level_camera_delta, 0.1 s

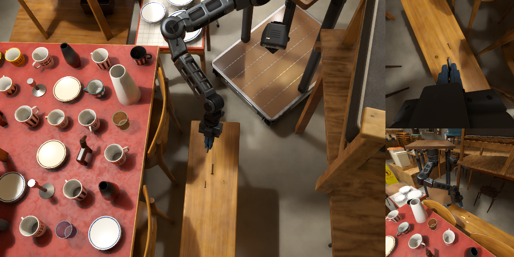R -51 1621 583, -13 84 -52, -94 7 34, 9. Camera 2265, -7 92 38, 100 8 0

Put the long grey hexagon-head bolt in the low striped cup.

R486471546507508494491
